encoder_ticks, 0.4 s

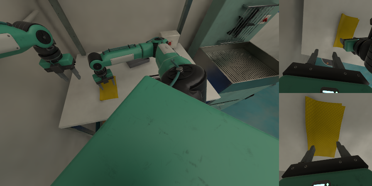R joints 61 55 -71 117 73 -93 85, 499 -263 53, -1 -1 -100, -45 -89 2, 75. L joints 115 -4 -113 78 120 -73 31, 564 -134 216, 0 0 -100, -67 -74 0, 50. Torso joints 657. Camera 94 -60 584, 30 -44 -85, -83 -56 0
2741,2670,1240,3374,2879,985,3021,75,3351,2001,761,2938,3414,1218,2397,50,657

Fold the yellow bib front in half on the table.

2750,2668,1229,3397,2881,982,2852,69,3351,2001,761,2937,3414,1218,2397,50,657
